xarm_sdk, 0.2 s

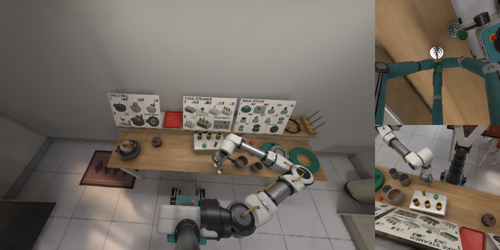R 363 -221 84, 0 -1 -100, -56 83 0, 9, tips 0 -10 198, 10 6 199, -10 6 199. Base. Camera 72 -6 1076, 54 3 -84, 5 -100 -1
arm.set_servo_cartesian([363.1, -221.0, 84.2, -179.9, -0.4, -146.1])
arm.set_gripper_position(44)
arm.move_thumb(0.0, -9.7, 198.5)
arm.move_index(10.1, 5.9, 199.1)
arm.move_middle(-9.9, 5.7, 198.9)
base.move(0.0, 0.0, 0.0)

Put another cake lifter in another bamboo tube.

arm.set_servo_cartesian([362.1, -222.2, 94.0, -179.9, -0.4, -146.1])
arm.set_gripper_position(0)
arm.move_thumb(0.0, -1.0, 195.6)
arm.move_index(-1.7, -0.3, 194.2)
arm.move_middle(1.2, -0.1, 194.4)
base.move(0.1, -0.1, 0.0)
